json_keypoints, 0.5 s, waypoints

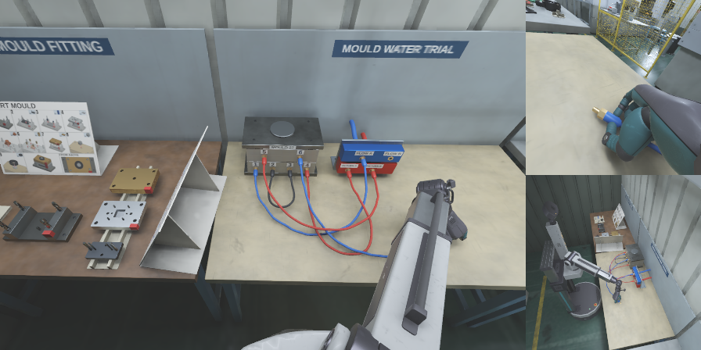R 509 -475 5, 26 -27 -93, -82 -57 -7, 0, tips 19 36 105, 19 61 103, 7 32 73, -8 28 67, -17 31 57. Base. Camera 32 171 823, 66 2 -75, 2 -100 0
{"arm": {"points": [476.9, -442.4, 115.8, 516.8, -469.2, 5.3, 500.4, -480.6, 4.0], "thumb": [18.5, 35.5, 104.5], "index": [18.7, 60.6, 102.7], "middle": [6.9, 31.6, 72.8], "ring": [-8.3, 27.7, 66.8], "little": [-16.7, 30.9, 57.5]}, "base": [0.0, 0.0, 0.000]}

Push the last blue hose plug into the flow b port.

{"arm": {"points": [499.5, -432.1, 154.4, 555.0, -435.4, 47.6, 541.9, -449.8, 43.1], "thumb": [21.3, 59.0, 85.5], "index": [23.3, 40.1, 88.4], "middle": [6.9, 32.4, 70.2], "ring": [-8.3, 29.0, 63.0], "little": [-16.3, 30.6, 58.3]}, "base": [-0.1, 0.7, 0.000]}
